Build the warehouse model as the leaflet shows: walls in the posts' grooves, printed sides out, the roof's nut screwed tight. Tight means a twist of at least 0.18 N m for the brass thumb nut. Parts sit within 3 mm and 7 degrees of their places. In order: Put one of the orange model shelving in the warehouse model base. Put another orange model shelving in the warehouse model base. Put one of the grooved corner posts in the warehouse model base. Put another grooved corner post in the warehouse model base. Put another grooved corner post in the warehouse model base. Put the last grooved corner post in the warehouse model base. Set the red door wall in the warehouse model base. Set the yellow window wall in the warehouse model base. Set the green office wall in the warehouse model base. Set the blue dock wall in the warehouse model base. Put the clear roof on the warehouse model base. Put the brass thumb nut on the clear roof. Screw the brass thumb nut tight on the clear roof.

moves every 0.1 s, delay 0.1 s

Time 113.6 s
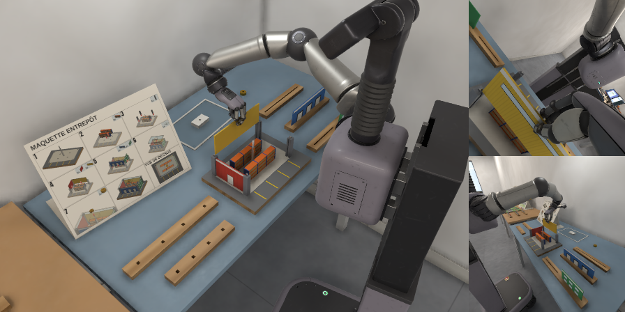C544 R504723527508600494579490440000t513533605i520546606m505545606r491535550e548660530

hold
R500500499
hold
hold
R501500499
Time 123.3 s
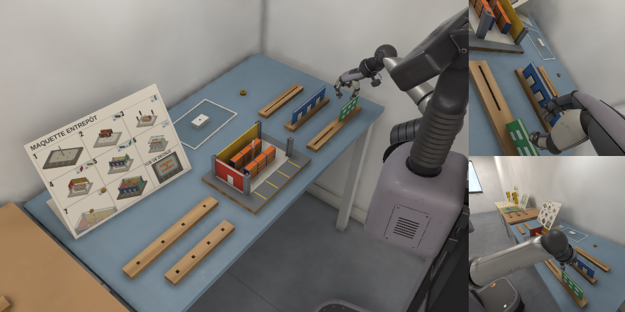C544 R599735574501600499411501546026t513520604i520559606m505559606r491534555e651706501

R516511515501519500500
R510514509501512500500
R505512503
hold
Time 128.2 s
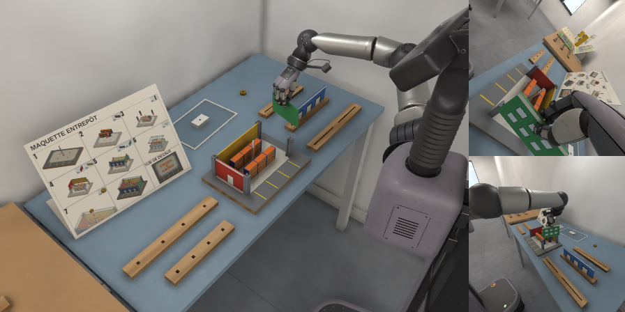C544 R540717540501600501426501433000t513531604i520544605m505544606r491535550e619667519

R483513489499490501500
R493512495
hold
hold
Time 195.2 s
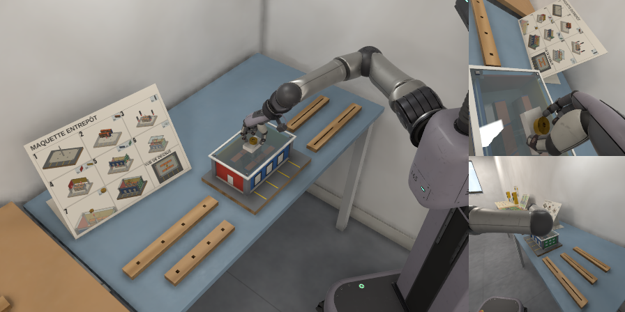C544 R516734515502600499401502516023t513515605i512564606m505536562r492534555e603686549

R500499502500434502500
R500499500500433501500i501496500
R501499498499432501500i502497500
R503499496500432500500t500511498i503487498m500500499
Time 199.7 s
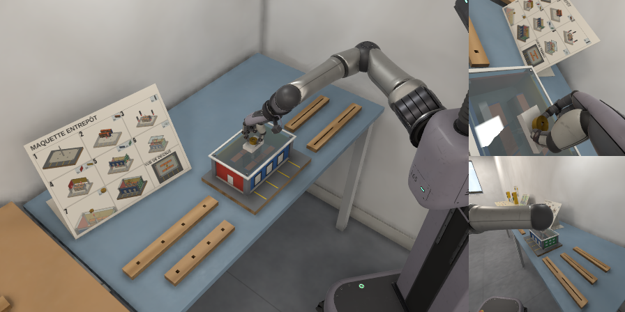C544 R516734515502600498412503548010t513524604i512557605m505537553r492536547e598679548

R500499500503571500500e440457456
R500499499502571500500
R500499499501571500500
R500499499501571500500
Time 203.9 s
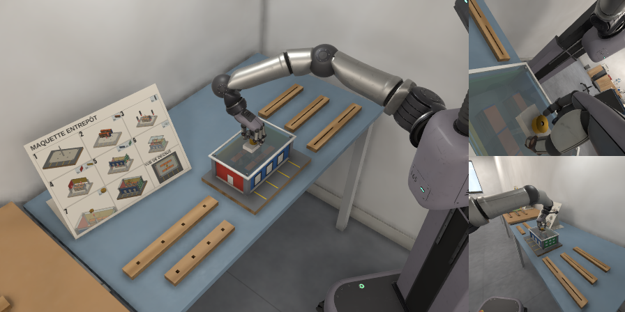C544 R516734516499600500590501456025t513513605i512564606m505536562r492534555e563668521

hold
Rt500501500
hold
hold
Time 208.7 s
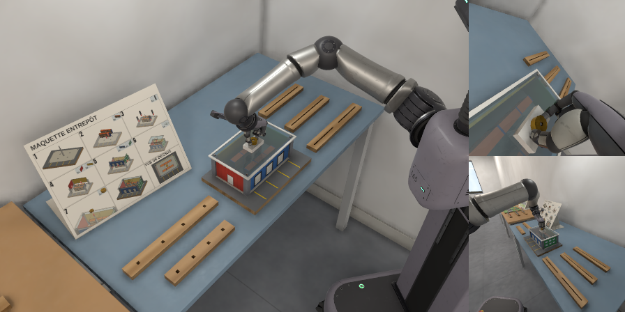C544 R516734516500600500564501577011t513523604i513556605m506537553r492536547e565662522

R500498499500496500500t500503499i500497499e500495498
R500499500500477500500t500499500i500501500e506487502
R500499500500454500500t500498500i500502500
R501499499500437500500t500497500i500503500e525487523
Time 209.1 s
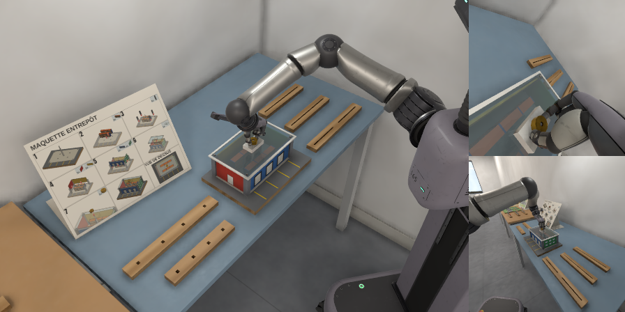C544 R516734516500600499554501584013t513522604i512558605m506537553r492536547e566660522

R501499499500429500500t500496500i501503500
R501499499500427500500t499495500i500504500m500499504r500499504
R501498499500427500500m500498506r500498505e549514545
R502499498500427500500m500499506r500498505
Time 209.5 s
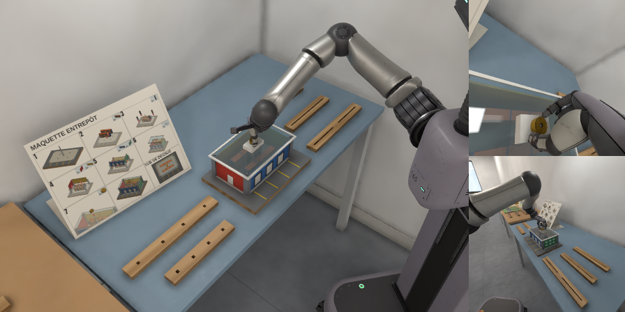C544 R515734516500600499477501597019t513517604i513561605m506537555r492535549e575657530

R502499498500428501500i500501500m500500505r500499504e565559550
R501500496500431501500m500501504r500500503
R500500495500434501500e555590525
R499501496500436501500e542569511
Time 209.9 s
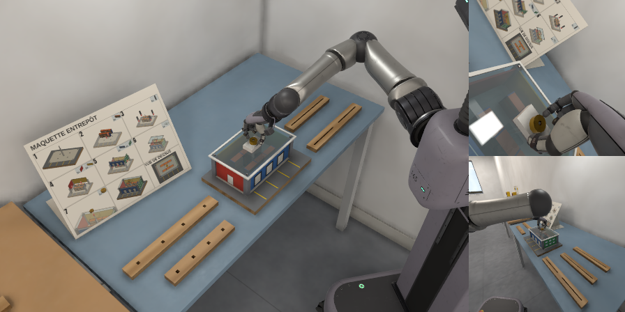C544 R516733516501600499414502550021t513516604i513563605m506536561r492533554e595672546

R500501501501436501500r500500501e531541504
R501499504501435501500
R501499503500434501500
R500499501500433501500
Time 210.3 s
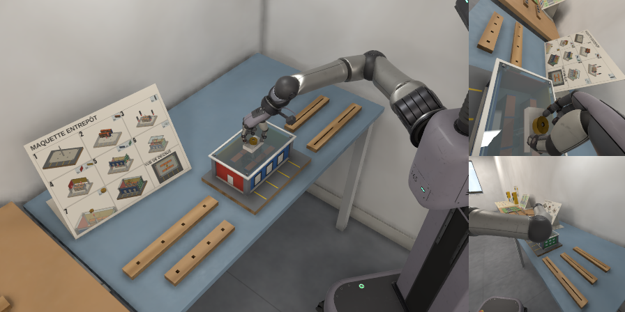C544 R516734515502600500405502469022t513516604i513563605m506537562r492534556e607690549

R500499500500433501500
R500499500499433501500
R500499500499431501500
R499498499499429501500
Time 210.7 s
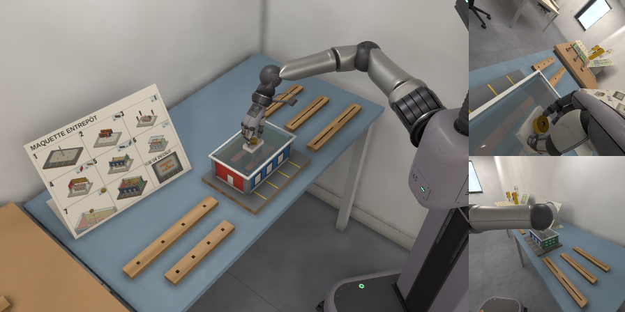C544 R517734516502600501445502417022t513516604i512563605m506537562r492534556e601682549

R498498497499427501500
R498498495499426501500
R498499495498426500500
R499499496499426500500
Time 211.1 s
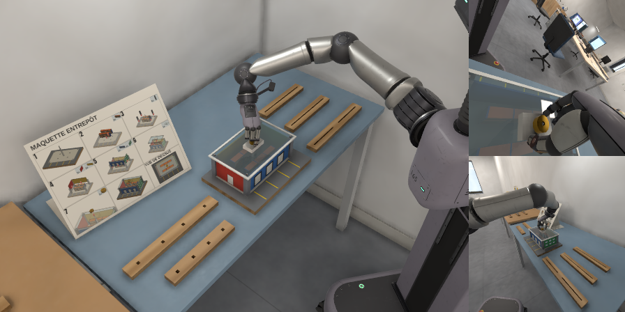C544 R516734516500600502524502403022t513516604i513563605m506537562r492534556e580667538

R500499497499427500500
R501499498500431500500
R501499499500450499500
hold
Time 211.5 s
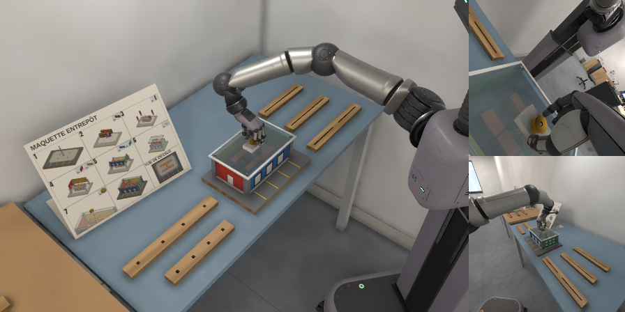C544 R516734516499600500587501451022t513516604i513563605m506537562r492534556e565668523

hold
hold
hold
hold
Rt500504500i500496500
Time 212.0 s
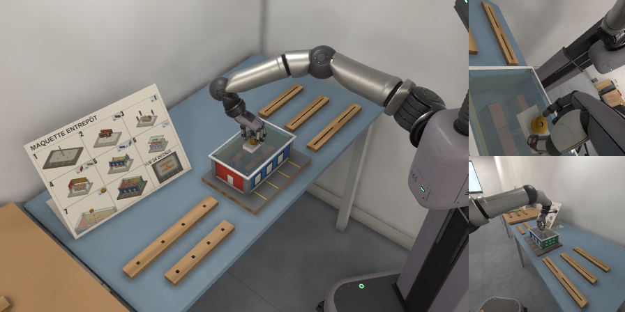C544 R516734516500600500593500465022t513516604i513563605m506537562r492534556e562668519

R501499499500501500500
R501499499500502500500t500504500i500496500
R501499499500503500500t500504500i500496500
R501499499500503501500i500496500
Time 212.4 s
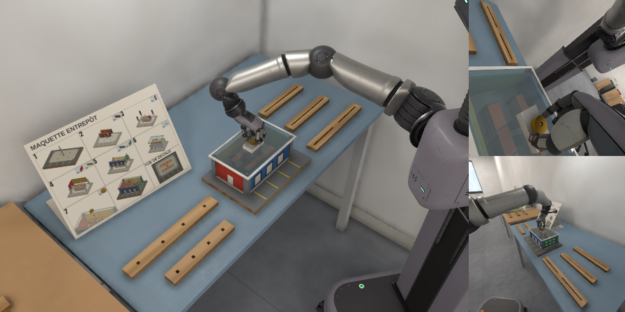C544 R516734516500600500593500463016t513519604i513559605m506537562r492534556e562668520

R501499499500504501500t500503500i500495500
R501499499500510500500t500499500i500499500
R501499499500519500500t500505499i501494498m500500499r500500499
R501499499500536500500t501510498i502490497m500500497r500500497
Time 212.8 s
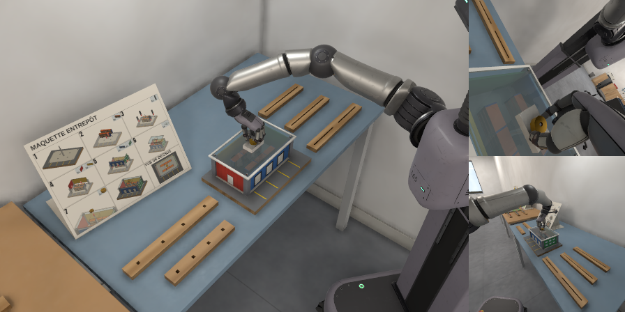C544 R516734516500600500590500457014t513520604i513557606m506537562r492534556e563668520

R501499499501552500500t501513497i501488497
R501499500500564500500m500500497r500500497
R501498500500569500500t502512497i501488497m500500497e545500544
R501498499500571500500t503512497r500500498
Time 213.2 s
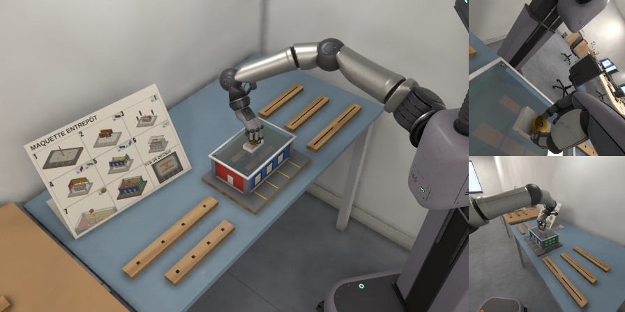C544 R516734516500600501551501414011t511522604i512556605m506537558r492534552e569667528

R501499499500570500500m500500497r500500498
R502499500499569500500
R502500499499566501500m500500498r500500498
R502500497499564501500t503510497m500500498r500501498e558559527
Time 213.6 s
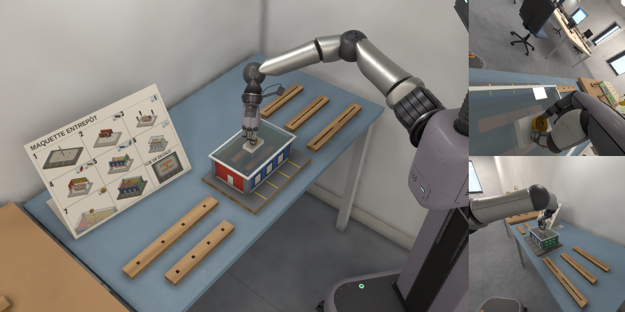C544 R516734516502600502474502404010t512524604i512557606m506537555r492534550e587669542

R500500496499562501500
R500500497500563501500
R499499499501565501500t505510498m500501499r500501499
R500499500501567501500
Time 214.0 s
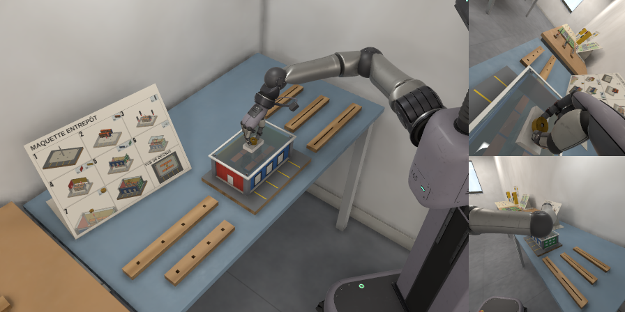C544 R516734515502600500412502453011t510523604i512556605m506537553r492535548e606690549

R500499500501567501500
R500499500501568501500
R501499499501569501500
R501499499502570501500
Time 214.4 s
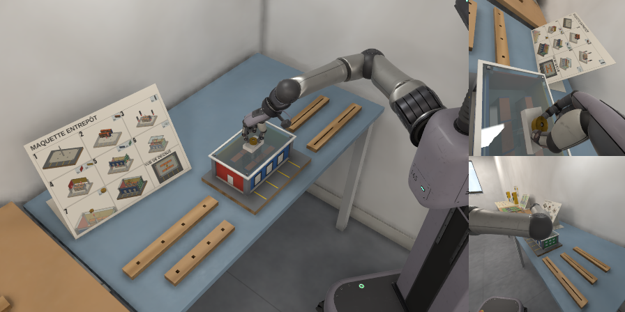C544 R516734515502600498402502518011t512523604i512556605m506538553r492535547e605688549

R501499500502571501500
R501499501502571500500
R501499500502571500500
R500499500502571500500t502510497i502487496r500501499
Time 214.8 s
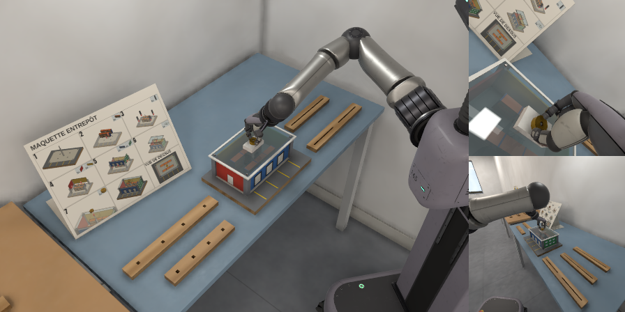C544 R516734516501600497445503583009t514525604i513555605m506538553r492535547e589667543

R500499499502571500500e452488457
R500499499502571500500t501509498i501491498
R501499498501570499500t503511497
R501499498501562499500
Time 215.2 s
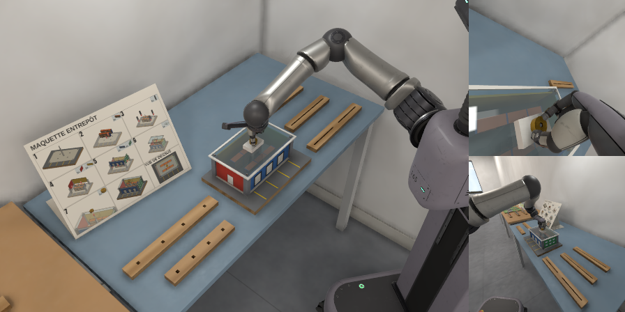C544 R516734516499600499533501594010t510523604i513553605m506538553r492536546e569660526

R501499498500541500500t506512497i501490497
Rt506512497i501490497
Rt505510498i501491497
Rt506512497i502489496
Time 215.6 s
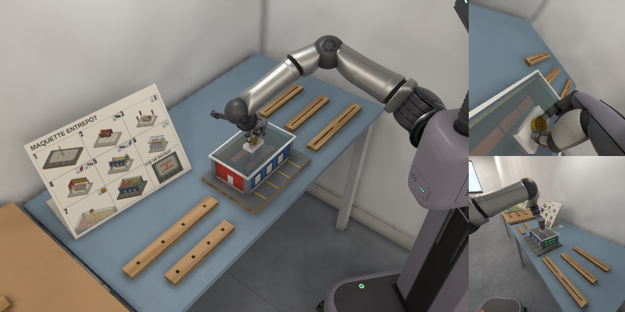C544 R516734516499600499564501577009t511524604i513554605m506538553r492536546e565661522

R501499499i502488496
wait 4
Ri501489497
Rt505507499i500496500m499498505
Rt503493502i500512502m499500525r500499502
Rt501479501i504525501m498520545r500498505
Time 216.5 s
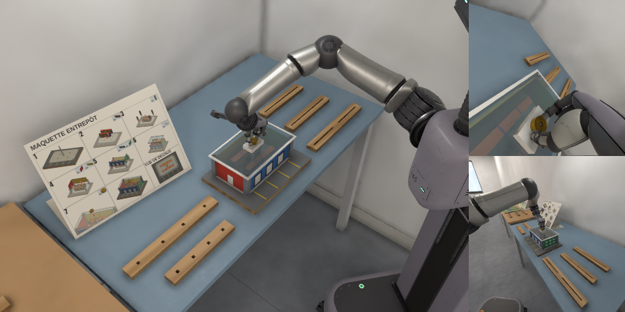C544 R516734516499600499564501577011t512522605i513556606m505536556r492536547e565661522

Rt499471499i505528499m499547544r500498506
Rt499477498i506519498m500546526
Rt500486498i504511497m501532508r500499505
Rt500492498m501516500
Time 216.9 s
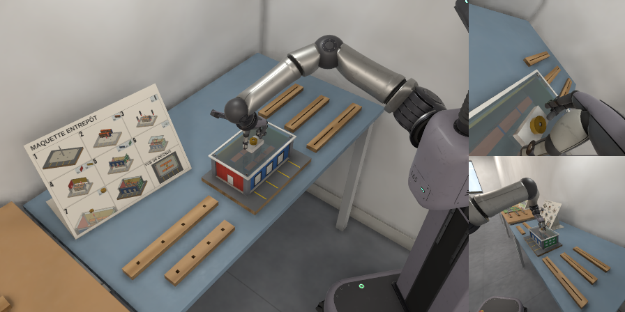C544 R516733516499600499564501577068t513497605i518584606m504573605r492534552e565661522

Rm501509500r500500502
Rt500501500i501500500m501501500
Rt500513501i500491500m500489500
R500498499t500516501i500489500
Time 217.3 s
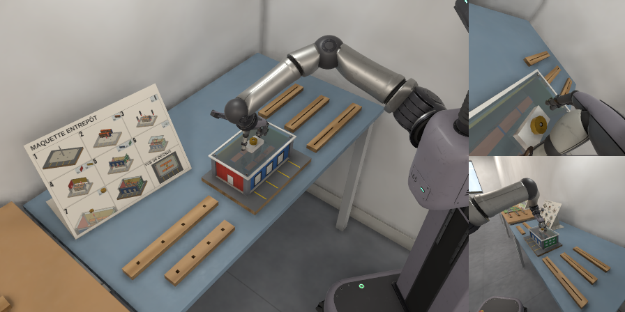C544 R516734516499600499564501577081t513490603i520587605m505588606r492534556e565661522

R500498500500485499500t500513500i500491499m500489499
R500499500500462499500t500511500i500490500m500488500
R501499501501442500500i500488500m500488500e523492523
R501499500500431500500t500507500i500490500m500493500
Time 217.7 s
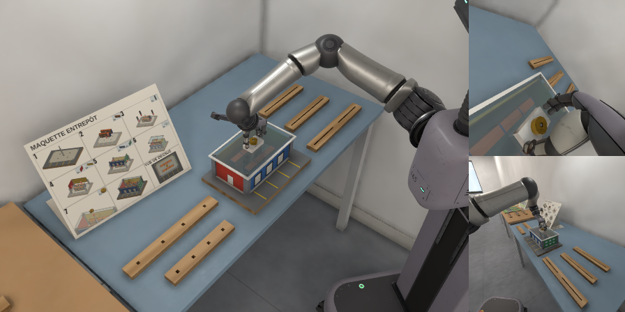C544 R516734516500600499552501586053t513508604i520573605m505573605r492534555e567660523

R501499499500427500500t500505500i500495500m500495500
R501499498500426500500t500499500i500499500m500499500e547512543
R501499497500426501500t500508499i500495499m500495499r500500499
R501499498500427501500t500502500i500499500m500499500r499500500
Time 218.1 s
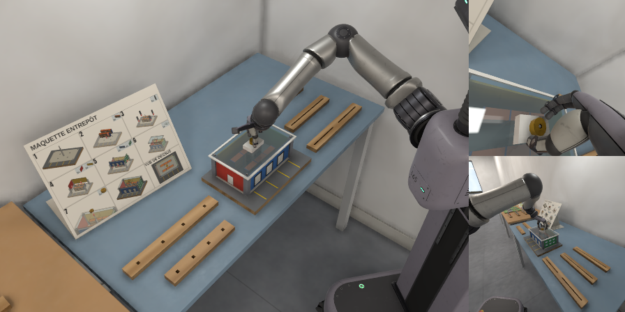C544 R516734516501600499464501593038t513513605i520564605m505564605r492534555e583662538

R500499497500441501500t500508499i500496500m500496499r500500499
R500500497501463501500t500498500i500502500m500501500r500500501
R499500497
Ri500502500
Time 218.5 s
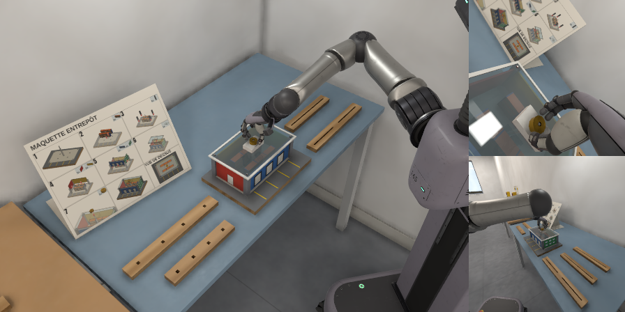C544 R516733516500600499417501556030t513519604i520561605m505562605r492534555e596673547

hold
hold
hold
hold
hold
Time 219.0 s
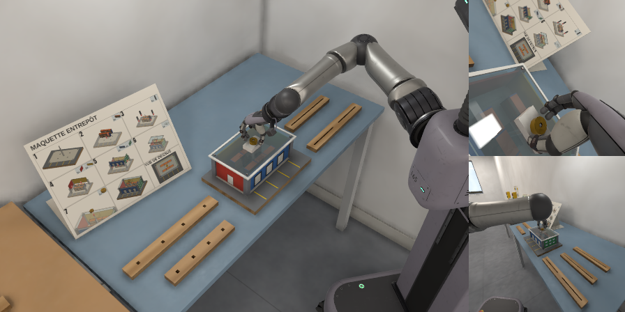C544 R515734516500600500415500553035t513516604i520563605m505563605r492534556e597675547

R500499500
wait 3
R501500499500501500500t500505500i500496500m500496500
R501500499500502500500
R501500498500503500500i500495500m500496500
R501500498500503500500t500504500i500496500m500496500
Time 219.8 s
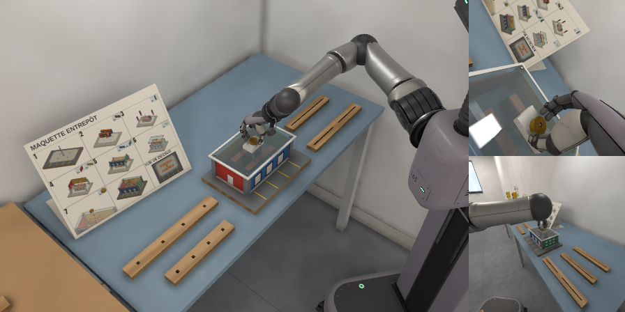C544 R515734516500600500416500554029t513519604i520560605m505560605r492534556e596675547

R501500498500503500500i500496500m500496500
Rt500504500i500495500m500496500
R500499499500503500500t500498500i500495500m500496500
R500499499500504500500i500501500m500498500
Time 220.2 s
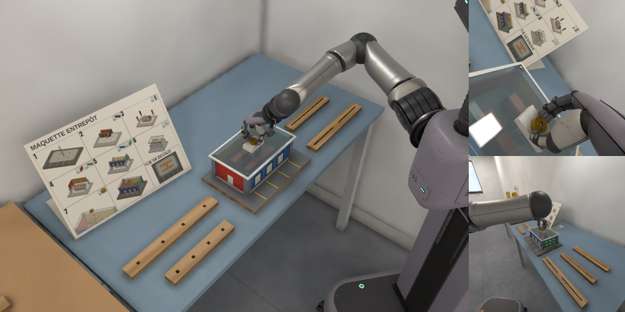C544 R516734516500600500417500557022t512522604i520556605m505556605r492534556e596673547

R500500499500510500500t501510498i499496499m500497499r500500499
R501500499500517500500t502520495i499491497m500493497r500500497
R501499499500523500500
R500499499500525500500i499490497m500492497r500500497
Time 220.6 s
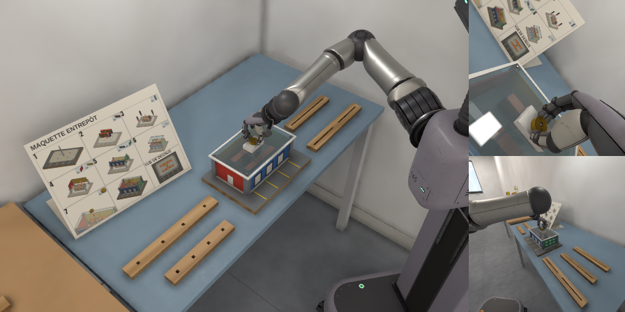C544 R516734516500600499423500564019t512523604i520555605m505555605r492534555e593669545

R500499499500523500500t503517495m499491497
R500499499500520500500t505520494i498490497m499490496r500500498
R501499499500518500500t507522492i497489496m499488495r500500498
R502499499500517500500t509524491i497489496m500487494r500500498e487493490
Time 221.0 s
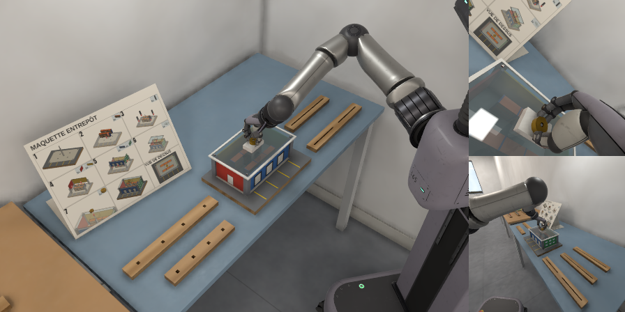C544 R515734515500600499443501582018t508524604i521553605m505555605r492534552e586662540

R502499499500514500500r500500498
R502499499500511499500t510524491r500501498
R502499499500508499500i497488496r500501498
R501499499501506500500
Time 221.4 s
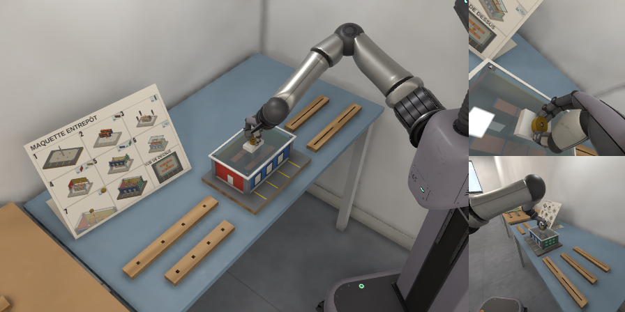C544 R515734516500600499457501590018t508524604i520553605m506555605r492534549e582660537

R502499499500506500500
R502499499500506500500t512524490r500501499
R502499499500506500500
R501499499500506500500
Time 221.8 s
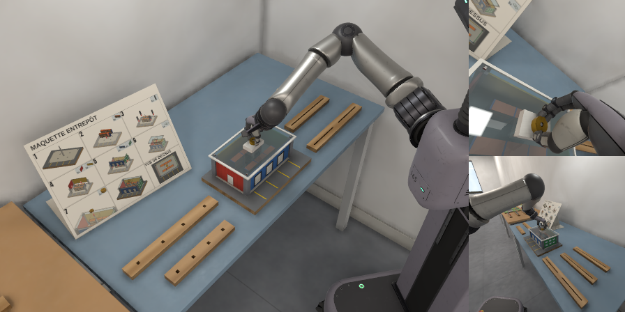C544 R516734516500600499464501593018t509524604i520554605m507555605r492535548e580659535

R501499498500506500500
R501499499500506500500
R501499499500506500500t512524491i498486495m498486494r500501500
R501499499500506500500
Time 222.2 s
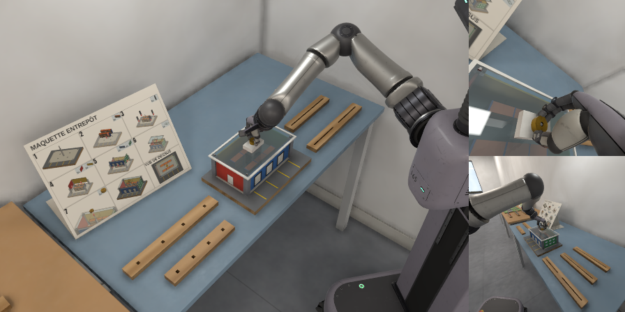C544 R516734516500600500470500595018t509524604i520554605m507555605r492536547e579659534

R501499498500506500500
R500499498500506500500
R500499498500506500500t513525490
R500499498500507500500e496503498
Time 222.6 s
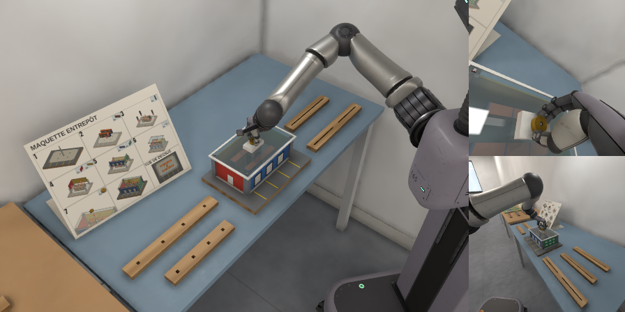C544 R516734516500600500476500597017t510524604i520554605m505554605r492537547e578658533

R500498498500507500500
R500499499500500500500
hold
Rt505524490
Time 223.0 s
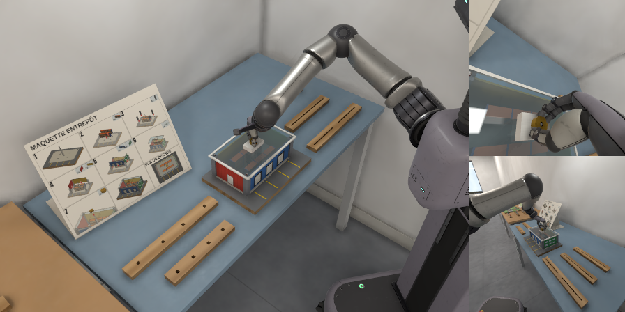C544 R516734516500600500481500598017t516524604i520554605m505554605r492537547e577659532

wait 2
R501499499t503522492i497487496m500488495
Rt502511497i499494498m500494498
R501498499500497500500t501500500i501500500m499500500
R501499499500480500500t500499500i500501500m500501500
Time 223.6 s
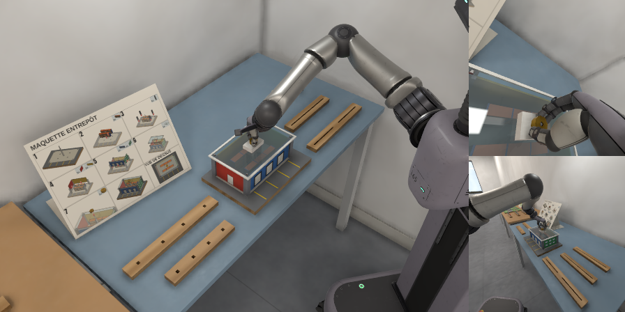C544 R516734516500600500478500598018t517524604i521554605m505555605r492537547e577659533

R501499500500460500500t501497500i500503500m500503500
R502500500500444500500t501497500i499504500m500504500
R502500499500441500500t499492500i500508500m500508500r500499502
R502500498500456501500t496491500r500498505
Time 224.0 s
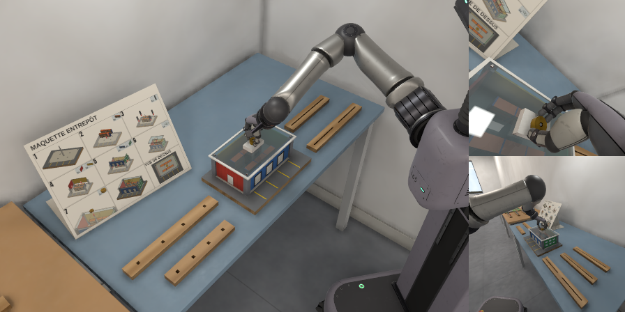C544 R516734516501600499446501584024t518521604i521557605m505558605r492537547e585662539

R500500497500475501500t496494500i500505500r500498506
Rt497498500r500499505
Ri499501500r500499503
Rt499501500r500499502
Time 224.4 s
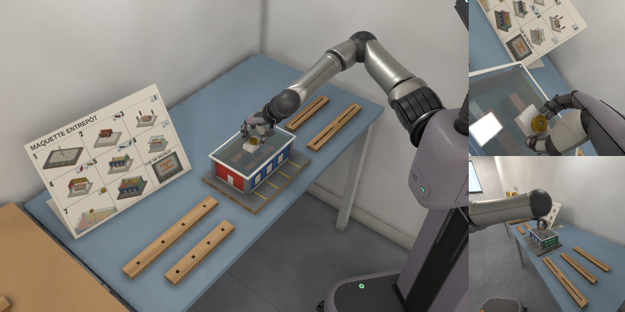C544 R516734516500600499418500557039t514513604i521564606m505564605r492534553e595672546

hold
R501499499500501500500t499505500i500494500m501495500r500500501
R500499499500502500500
Rt500505500i500494500m500495500
